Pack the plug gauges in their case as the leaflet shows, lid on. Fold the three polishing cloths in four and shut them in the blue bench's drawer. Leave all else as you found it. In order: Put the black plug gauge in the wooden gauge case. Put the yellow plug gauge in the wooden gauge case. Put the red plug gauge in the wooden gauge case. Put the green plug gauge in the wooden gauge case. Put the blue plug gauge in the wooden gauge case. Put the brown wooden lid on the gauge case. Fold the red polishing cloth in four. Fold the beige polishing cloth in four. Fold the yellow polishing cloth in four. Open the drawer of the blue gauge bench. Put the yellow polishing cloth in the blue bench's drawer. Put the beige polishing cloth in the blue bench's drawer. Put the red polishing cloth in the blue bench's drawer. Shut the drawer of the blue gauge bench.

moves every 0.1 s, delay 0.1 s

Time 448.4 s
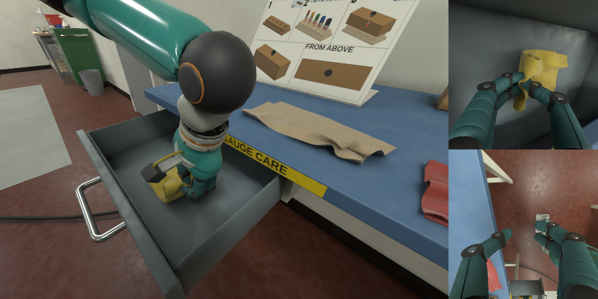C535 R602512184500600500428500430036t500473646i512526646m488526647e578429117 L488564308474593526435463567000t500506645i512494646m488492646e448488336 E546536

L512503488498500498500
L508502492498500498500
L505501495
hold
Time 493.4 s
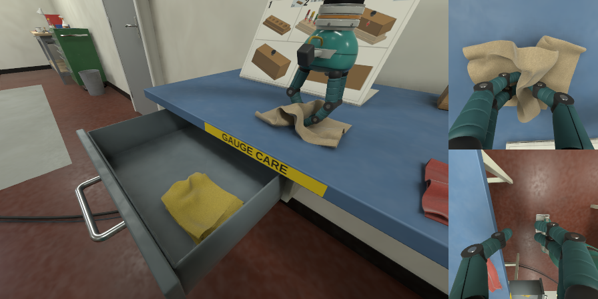C535 R602512184500600500428500430036t500473646i512526646m488526647e578429117 L547537332501600499439501579003t500512645i512490646m488493646e472473336 E546536

hold
L500502500
hold
hold
L500503500
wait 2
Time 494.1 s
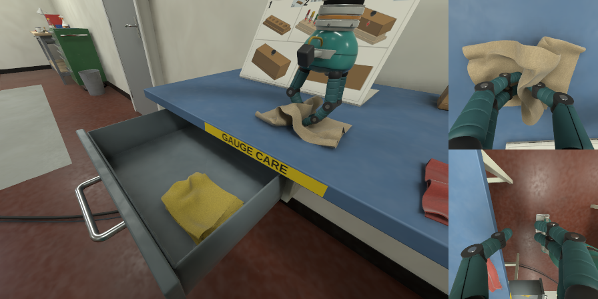C535 R602512184500600500428500430036t500473646i512526646m488526647e578429117 L547537332500600499439501579002t500511645i512491646m488493646e472473336 E546536

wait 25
L500498500
L500495500
L500490500i500515493
L499486500
L500483500
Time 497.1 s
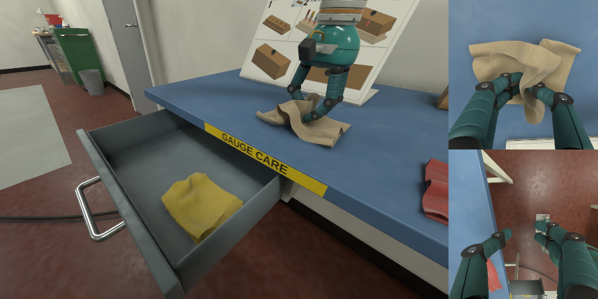C535 R602512184500600500428500430036t500473646i512526646m488526647e578429117 L546534332500600499439501579001t500511645i512492646m488494646e471471336 E546536

L500481500
L500480500
L500480500
L500481500
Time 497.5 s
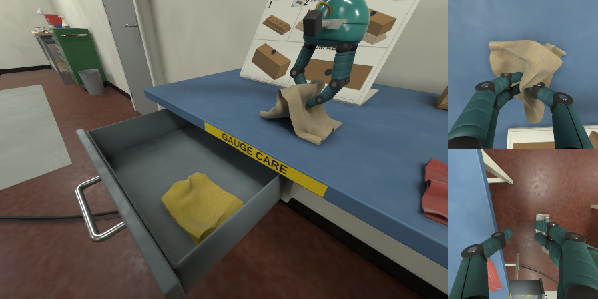C535 R602512184500600500428500430036t500473646i512526646m488526647e578429117 L546526332501600499439501579001t500511645i512492646m488494646e471467337 E546536

L499481501500499500500
L497481501500498500500
L496481501500498500500
L494482502500498500500
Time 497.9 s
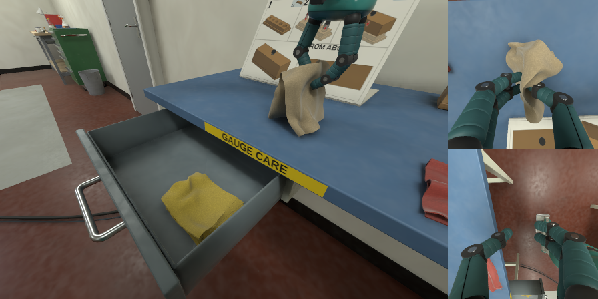C535 R602512184500600500428500430036t500473646i512526646m488526647e578429117 L545517332501600499438501578001t500511645i512492645m488494646e470463337 E546536

L493482503500498500500
L493483503500498500500
L493485502
L495489502500499500500
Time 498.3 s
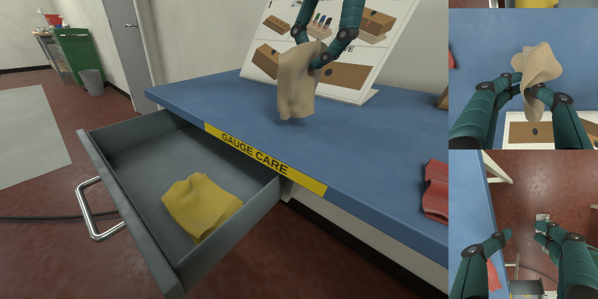C535 R602512184500600500428500430036t500473646i512526646m488526647e578429117 L542509333501600499435501576001t500511645i512492645m488494646e467460338 E546536

L496493502
L498496501
hold
hold
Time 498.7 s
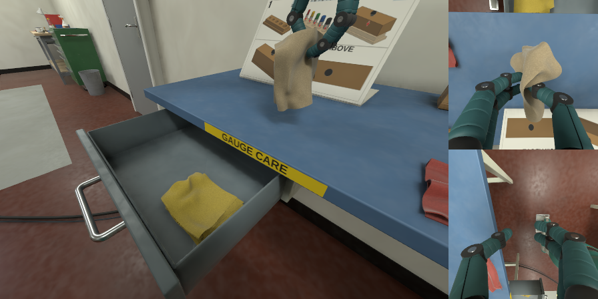C535 R602512184500600500428500430036t500473646i512526646m488526647e578429117 L541507334501600499435501576001t500511645i512492645m488494646e466459338 E546536

hold
hold
hold
hold
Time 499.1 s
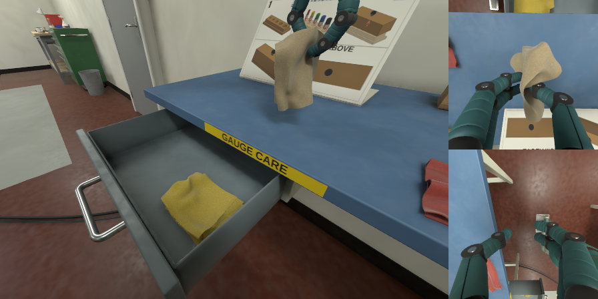C535 R602512184500600500428500430036t500473646i512526646m488526647e578429117 L541507334501600499435501576001t500511645i512492645m488494646e467459338 E546536

hold
hold
hold
hold
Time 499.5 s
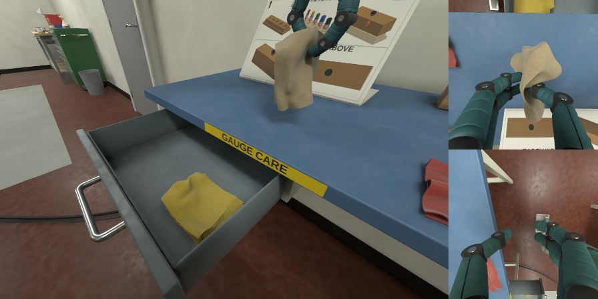C535 R602512184500600500428500430036t500473646i512526646m488526647e578429117 L541507334501600499435501576001t500511645i512492645m488494646e467459338 E546536

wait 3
L499500500
L494500503500499500500
L488499506e488496502
L482499510e482495503
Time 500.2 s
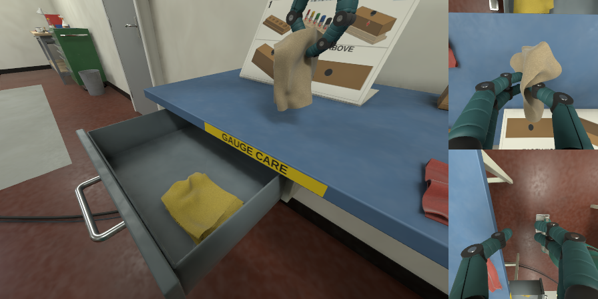C535 R602512184500600500428500430036t500473646i512526646m488526647e578429117 L539507335501600499434501575001t500511645i512492645m488494646e464458338 E546536

L476499513500499500500e476496503
L471500515
L469499516499498500500
L467500516499498501500
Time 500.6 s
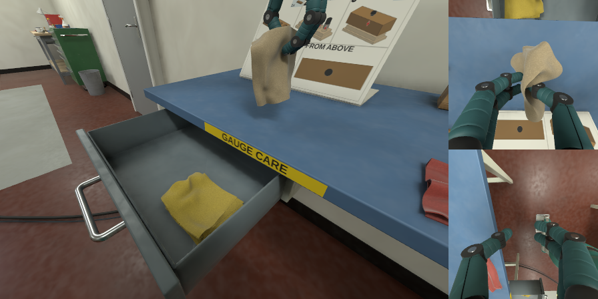C535 R602512184500600500428500430036t500473646i512526646m488526647e578429117 L529506341501600499434501575001t500511645i512492645m488494646e452457339 E546536

L467499516
L467499515500499501500
L468500515500498500500
L468500515
